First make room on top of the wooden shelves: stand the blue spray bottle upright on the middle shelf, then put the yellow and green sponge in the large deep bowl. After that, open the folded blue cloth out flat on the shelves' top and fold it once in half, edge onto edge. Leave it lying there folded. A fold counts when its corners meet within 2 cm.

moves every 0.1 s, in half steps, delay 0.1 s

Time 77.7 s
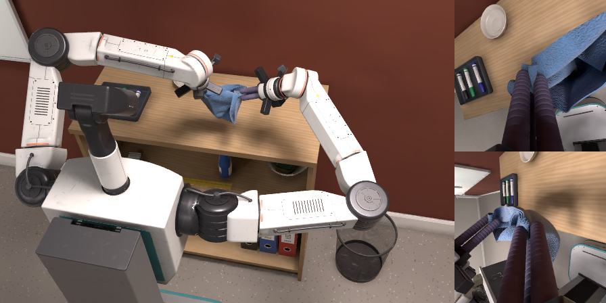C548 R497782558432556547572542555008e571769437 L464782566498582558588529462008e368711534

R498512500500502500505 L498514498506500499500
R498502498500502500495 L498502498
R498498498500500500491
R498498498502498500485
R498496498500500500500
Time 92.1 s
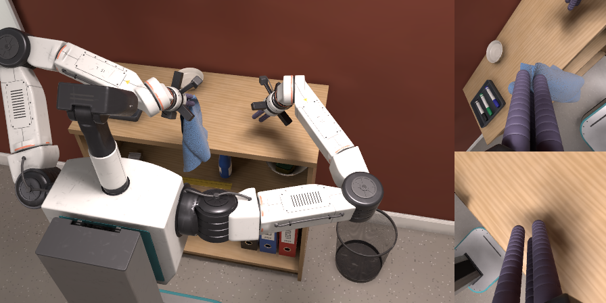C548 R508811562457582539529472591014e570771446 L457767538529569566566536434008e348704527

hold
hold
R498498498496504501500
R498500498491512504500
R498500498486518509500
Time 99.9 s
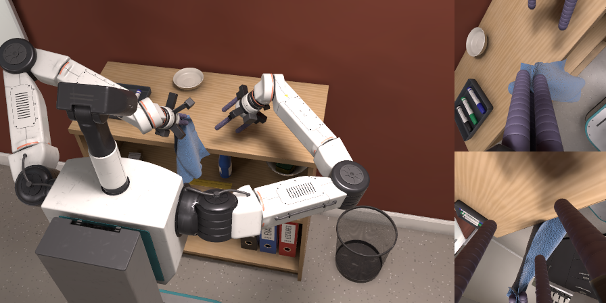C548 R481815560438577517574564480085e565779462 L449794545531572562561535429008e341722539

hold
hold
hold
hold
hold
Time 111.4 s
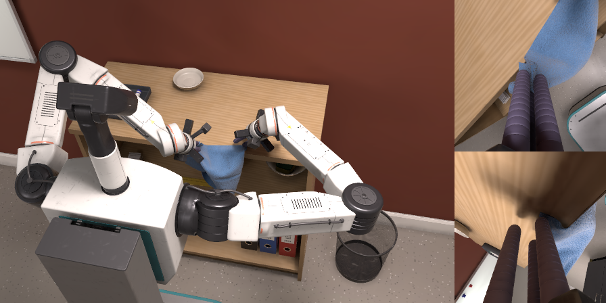C548 R494831553454579541559562449024e570777441 L456823541520580557568530433008e364732545

R524500489 L501518506
R518500490 L498508502498498500500
R513500493 L498500500
R507500496
R502500498
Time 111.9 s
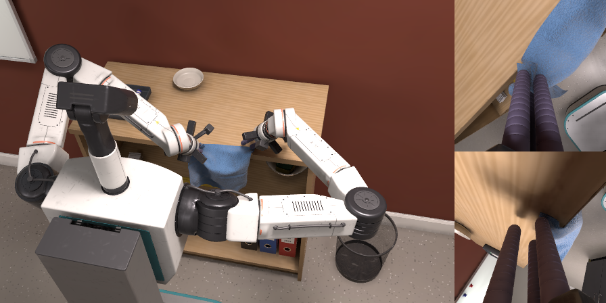C548 R499831551454579541559562449024e570775436 L457828543518581556570529435008e365735547

hold
hold
hold
hold
hold
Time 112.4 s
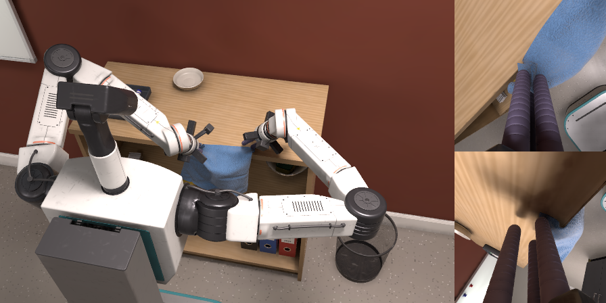C548 R500831551454579541560562448024e570775436 L457828543518581556570529434008e365735547

hold
hold
hold
hold
hold
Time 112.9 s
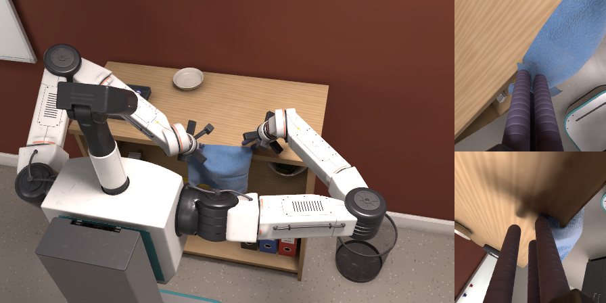C548 R500831551454579541560562448024e570775436 L457828543518581556570529434008e365735547

hold
hold
hold
hold
hold
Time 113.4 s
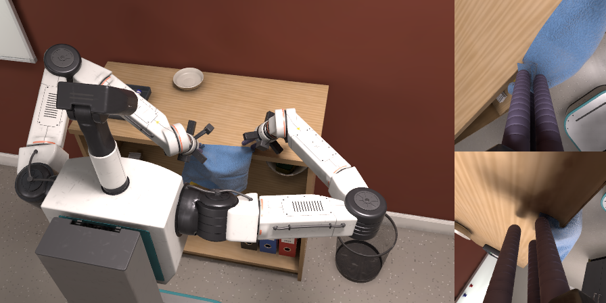C548 R500831551454579541560562448024e570775436 L457828543518581556570529434008e365735547

hold
hold
hold
hold
hold
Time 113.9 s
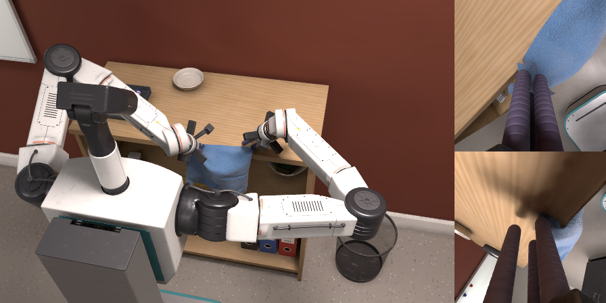C548 R500831551454579541560562448024e570775436 L457828543518581556570529434008e365735547

hold
hold
hold
hold
hold
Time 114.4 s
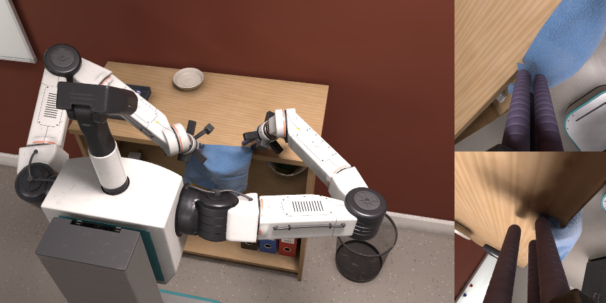C548 R500831551454579541560562448024e570775436 L457828543518581556570529434008e365735547

hold
hold
hold
hold
R498502500
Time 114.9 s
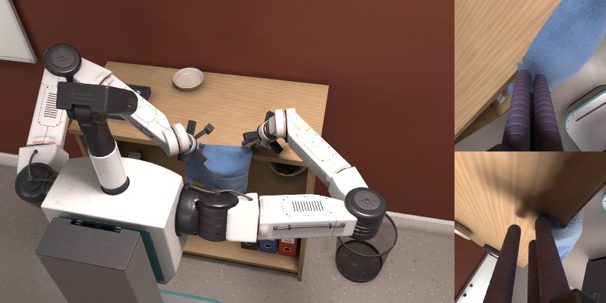C548 R500831551454579541560562448024e570775436 L457828543518581556570529434008e365735547

hold
R500504502 L501500506498496500500
R501504504 L503500516496492501500
R503504505 L505498525492490502500
R504504509 L509498535490486502500e501512504
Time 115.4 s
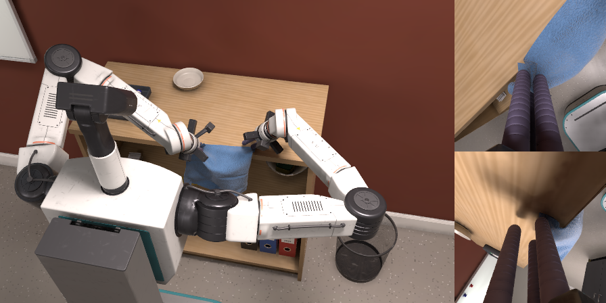C548 R500831551454579541559562448024e570775436 L458828544516582555572529436008e366735547

R505504513 L510498537488484502500
R508504517 L510498537488486502500
R510504518 L512498538490486502500
R510504520 L512500538490484500500
R512504526500500500500 L512500538490484500500e509518504
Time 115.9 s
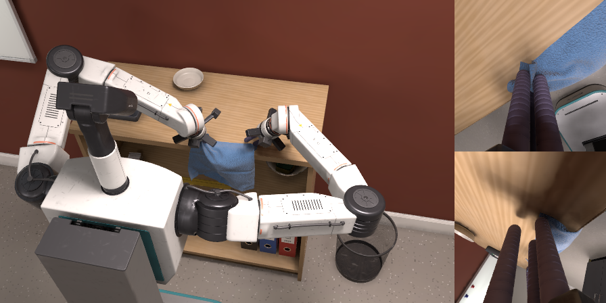C548 R502831555454579541559562448024e570776439 L461828555507588548579524444008e367737547

R513504534 L514500538490486500500
R515504540 L515500540490486500500
R515504540e491520537 L515498540491486498500
R515504540 L515498540491484498500
R515504542 L515500540490484500500e521520502
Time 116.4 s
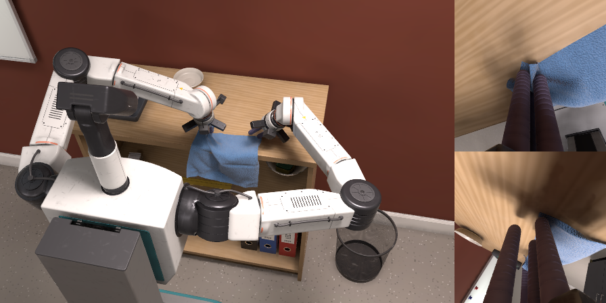C548 R506831564453579540559562448024e569779446 L465828566501592539587519454008e371740548

R515504542 L514500538490486500500e521522502
R515504542 L513500540494488499500e523520501
R515504542 L513500542498492498500
R513504542 L513502544498494498500
R513504544 L513500544500494500500
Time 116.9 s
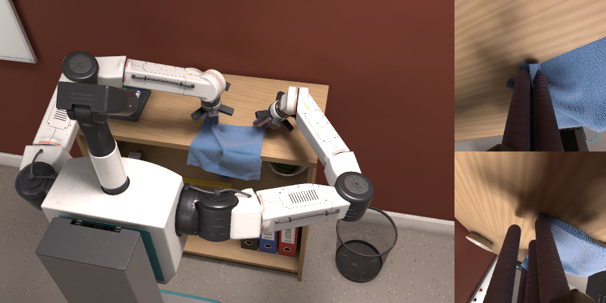C548 R511831575453579540559562448024e566781455 L469829578496595531592516464008e377744548

R514504546 L513500544502494500500
R514504546 L513500544e522524499
R514504546 L513500544500496498500e524526499
R514504546 L511502545500494498500e532524497
R514504546 L513500542500494500500e533522493
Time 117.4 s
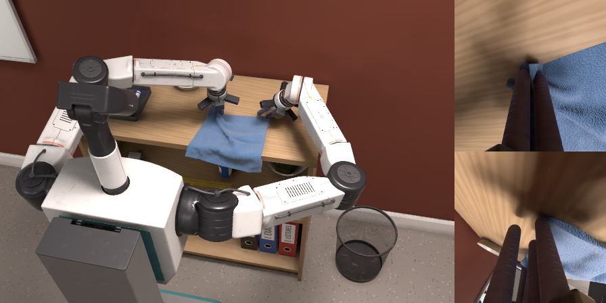C548 R515831588453579540559562448024e563783465 L473829590495595530594515469008e383749547

R514504546 L515500542500496500500e537524492
R514504546 L515498544502496498500e537524492
R514504546 L514500546502494498500
R512504547 L511502543502494500500
R514504546 L509500535
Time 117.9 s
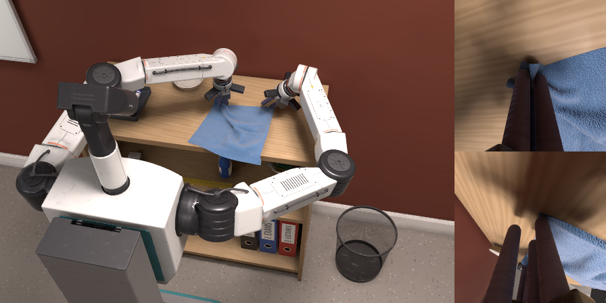C548 R519831601453579540559562448024e557783477 L478830603493596529595514474008e393754545

R513504544 L507500523502498500500
R509504535 L502498510
R505504525 L498498502
R503504514
hold
